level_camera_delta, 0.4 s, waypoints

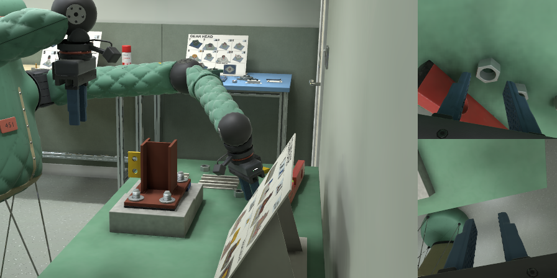R -262 266 1222, 0 100 0, -15 0 -99, 28. L 129 558 1567, 27 95 14, -46 0 89, 42. Camera 602, 0 24 97, 100 -2 0

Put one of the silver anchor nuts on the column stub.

R500500500 L501521501500500500500
